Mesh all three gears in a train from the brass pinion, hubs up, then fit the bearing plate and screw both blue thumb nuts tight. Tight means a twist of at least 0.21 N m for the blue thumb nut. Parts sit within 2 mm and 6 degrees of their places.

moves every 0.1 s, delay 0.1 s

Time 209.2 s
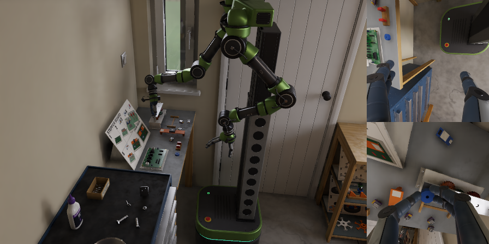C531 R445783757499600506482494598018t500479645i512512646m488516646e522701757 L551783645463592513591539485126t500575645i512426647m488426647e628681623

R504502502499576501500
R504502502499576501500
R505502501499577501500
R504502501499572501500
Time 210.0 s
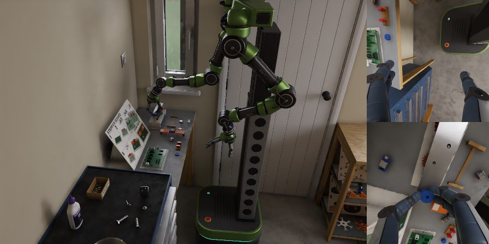C531 R446783758504600501597495522018t500479645i512511646m488516646e545710752 L551783645463592513591539485126t500575645i512426647m488426647e627681623

hold
hold
hold
hold
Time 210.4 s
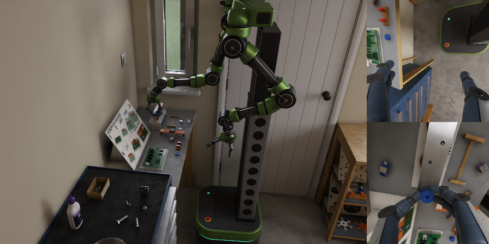C531 R446783758504600501598496517018t500479645i512511646m488516646e545710752 L551783645463592513591539485126t500575645i512426647m488426647e628681623

R502501500500498500500t500505499i500499500m500496499
R502501500500495500500t500499500i500499500m500499500
R502500500500486499500t500498500i500501500m500501500
R502498499500474499500t500498500i500503500m500503500
R501497498500458499500t500497500i500505500m500504500
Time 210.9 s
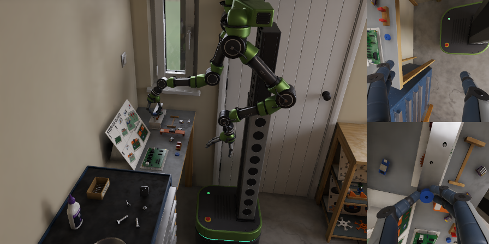C531 R446783759504600502596495529022t500475646i512513646m488517646e545710752 L551783645463592513591539485126t500575645i512426647m488426647e628681623

R500496497500442500500t500494499i500512500m500508500
R500496497500431500500t500494499i500512500
R499497497499424501500m500505500
R499497498499422501500t500501500
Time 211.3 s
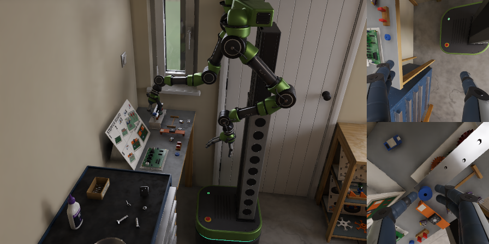C531 R447783758504600505564494577037t500470645i512523646m488524646e541709754 L551783645463592513591539485126t500575645i512426647m488426647e628681623

R499497498498421500500t500503500
R500498499498421499500m500501500
R500498500499421499500
R501498500499421499500
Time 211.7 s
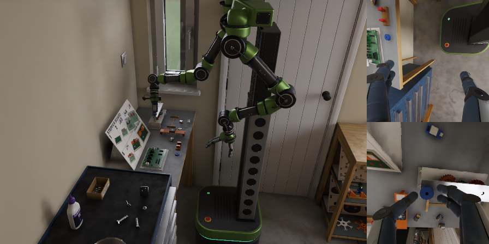C531 R446783757498600506483494598037t500472645i512526646m488526646e528704757 L551783645463592513591539485126t500575645i512426647m488426647e628681623

R502497500500421499500
R503498500500421498500
R502498500501422498500
R502498501501422498500
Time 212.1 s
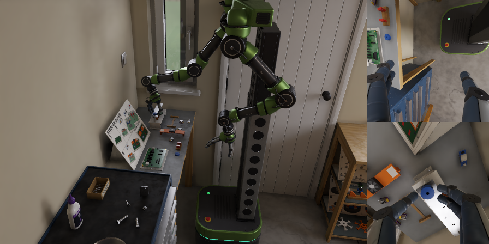C531 R446782757494600502414494550037t500472645i512526646m488526646e516697756 L551783645463592513591539485126t500575645i512426647m488426647e628681623

R502498501501421498500
R502498501501421499500
R501498501502421499500
R501499501502421500500
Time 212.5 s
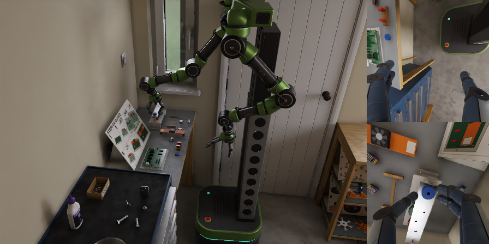C531 R446782758495600497406494467037t500472645i512526646m488526646e513696752 L551783645463592513591539485126t500575645i512426647m488426647e628681623

R501500501502421500500
R501500502502421500500
R500499502502421500500
R500498502502421501500
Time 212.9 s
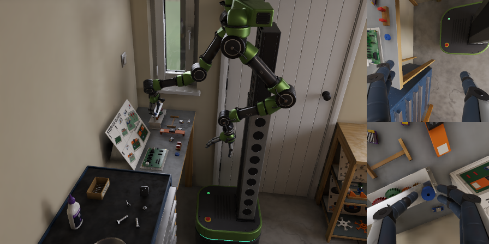C531 R447783758499600494465494407037t500472645i512526646m488526646e522701748 L551783645463592513591539485126t500575645i512426647m488426647e628681623

R500498501502421501500
R500499501501421501500
R500500501501421502500
R499501501501425502500
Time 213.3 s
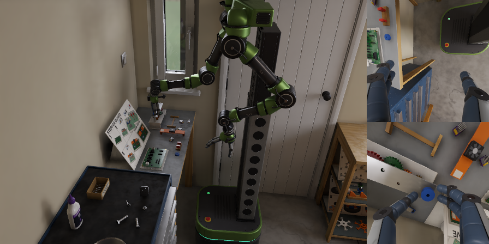C531 R447783758504600495548494413037t500472645i512526646m488526646e535707748 L551783645463592513591539485126t500575645i512426647m488426647e628681623

R499502501500433503500
R498501501500450503500
R497500501500470503500
hold
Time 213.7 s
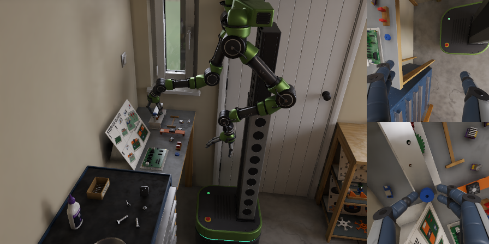C531 R446783758505600499594495467037t500472645i512526646m488526646e544710750 L551783645463592513591539485126t500575645i512426647m488426647e628681623

hold
hold
R501500500
hold
hold
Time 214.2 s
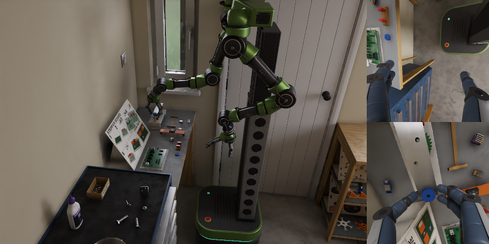C531 R446783758504600499596496471037t500472645i512526646m488526646e545710750 L551783645463592513591539485126t500575645i512426647m488426647e628681623

R501499500500501500500t500503500i500496500m500497500
R501499500500502500500t500504500m500496500
R501499500500506500500i500496500
R501500500500512500500t500504500i500496500m500496500
R501500501500525500500t500504500i500496500m500496500
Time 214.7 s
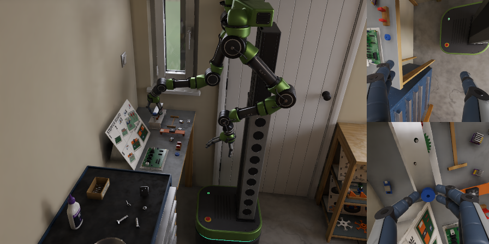C531 R446783758504600499595496468030t500476645i512522646m488523646e545710750 L551783645463592513591539485126t500575645i512426647m488426647e628681623

R501500501500538500500t500504500i500496500
R501499500500553500500t500504500i500496500m500496500
R501499500500565500500t500499500i500496500
R501499501501573500500i500496500m500501500
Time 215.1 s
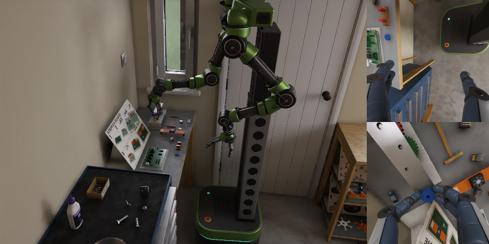C531 R446783758504600497578495438023t500479645i512518646m488519646e542709749 L551783645463592513591539485126t500575645i512426647m488426647e628681623

R501499501501576500500t500499500i500496500
R500499501502577500500i500496500
R500499501502578500500t500503500i500499500m500497500
R500498501501578500500t500507498i500496498m500493498
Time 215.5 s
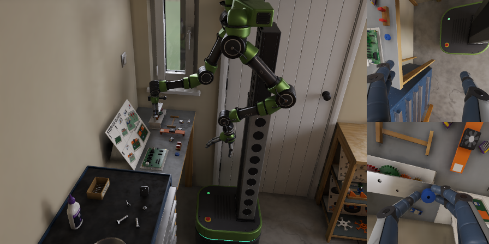C531 R447784758500600494498494400023t500477645i512514647m488521646e528704748 L551783645463592513591539485126t500575645i512426647m488426647e628681623

R501498501501578499500t500510496i500494497m500490497
R500498501500578499500i500493497
R499498502500578499500
R499498502500578499500t500506498
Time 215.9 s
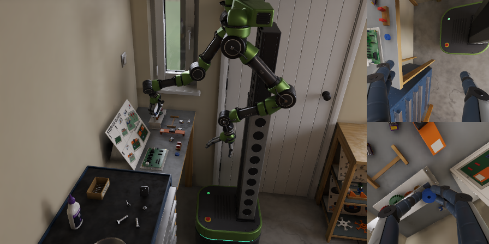C531 R447784757496600497423495436019t500481644i512514646m488520646e516697749 L551783645463592513591539485126t500575645i512426647m488426647e628681623

R500497502500578499500
R500498503499578499500
R501498503499579500500t500507498
R502498503499579500500
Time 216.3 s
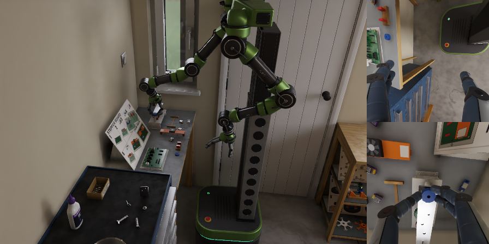C531 R446784756495600502401495516019t500480644i512514646m488519646e512695754 L551783645463592514591539485126t500575645i512426647m488426647e628681623

R502498503499579500500
R503498503498579501500
R503498502498579501500
R503498502498579501500
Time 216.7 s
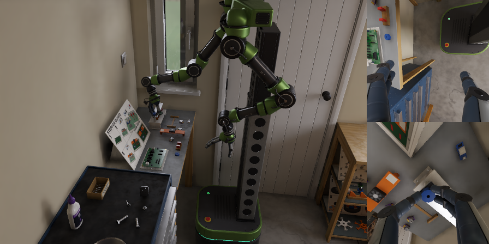C531 R446784757498600506448494585019t500480644i512513646m488517646e521700757 L551783645463592514591539485126t500575645i512426647m488426647e628681623

R503498501498579501500m500495499
R503499501499579501500
R503499500499579502500
R503499500499579502500
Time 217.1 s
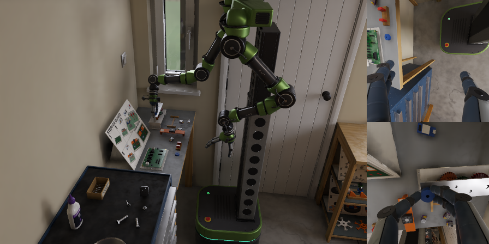C531 R445784757502600506520494598019t500479645i512513646m488517646e531705756 L551783645463592513591539485126t500575645i512426647m488426647e628681623

R503499500499577502500
R502498500499570503500
R502498500500559503500
R501498499500540503500i500496498
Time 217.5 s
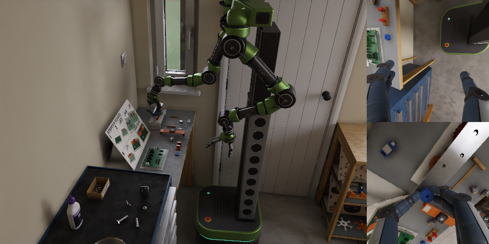C531 R446784758506600503587493550019t500478645i512512646m488516646e542709753 L551783645463592513591539485126t500575645i512426647m488426647e628681623

hold
hold
hold
hold
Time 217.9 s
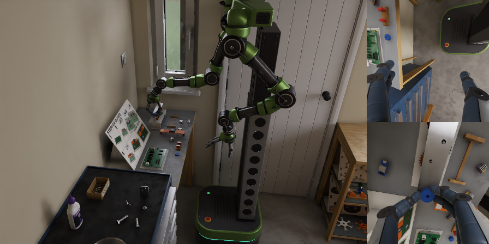C531 R446784758505600501598495518019t500479645i512512646m488516646e545710752 L551783645463592513591539485126t500575645i512426647m488426647e627681623

hold
Rt500507498i500497499m500497499
R501498499500497501500t500502500i500499500m500499500
R501497499500491501500t500499500i500501500m500501500
R501496499500479500500t500498500i500502500m500502500
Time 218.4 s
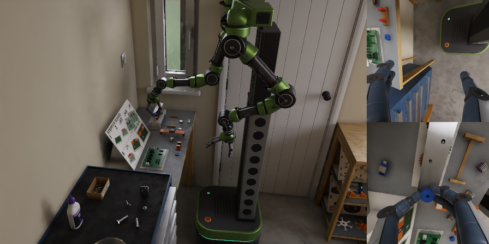C531 R446784758505600501598495518020t500478645i512513646m488517646e545710752 L551783645463592513591539485126t500575645i512426647m488426647e628681623

R501495499500466500500t500497500i500503500m500504500
R501496499500450500500t500496500i500504500m500505500
R500497499500436500500t500494500i500510500m500507500
R500498499499427501500t500494500i500510500m500506500
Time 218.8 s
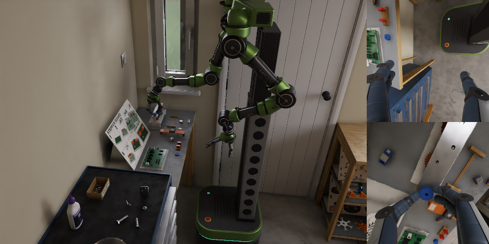C531 R447783758505600504584494555029t500473645i512517646m488521646e542709754 L551783645463592513591539485126t500575645i512426647m488426647e628681623

R498498499498423501500t500497500
R499498499498422500500t500501500
R500498499498421500500t500503500
R501499499499421499500
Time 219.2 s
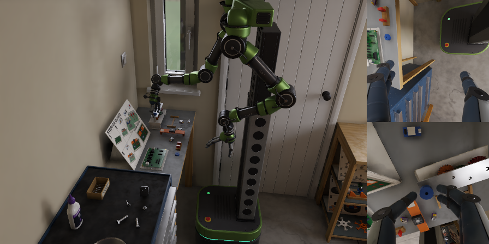C531 R446783757500600506515494599039t500470645i512526646m488526646e530705757 L551783645463592513591539485126t500575645i512426647m488426647e628681623

R501499500499421499500
R501499500499421499500
R502498500500422498500
R502498500500422498500
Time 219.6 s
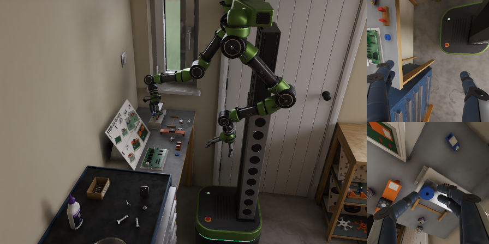C531 R446783757495600504434494575037t500472645i512526646m488526646e517698757 L551783645463592513591539485126t500575645i512426647m488426647e628681623

R502498500501422498500
R502499501501421498500
R502499501501421499500
R501498501501421499500
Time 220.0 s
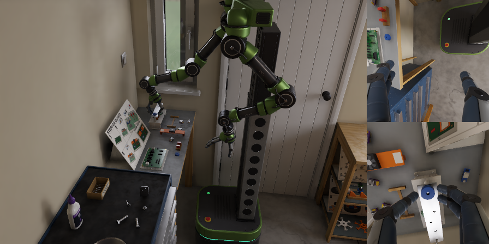C531 R446783758494600500401494509037t500472645i512526646m488526646e512695754 L551783645463592513591539485126t500575645i512426647m488426647e628681623

R501498501501421499500
R501498501502421499500
R501499501502421500500
R501499501502421500500
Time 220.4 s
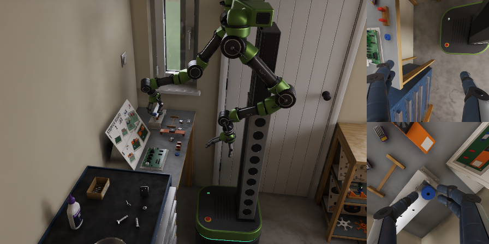C531 R446782758497600495429494430037t500472645i512526646m488526646e517698749 L551783645463592513591539485126t500575645i512426647m488426647e628681623

R501499501501421501500
R501499501501421501500
R501499501501421501500
R500500501501421502500
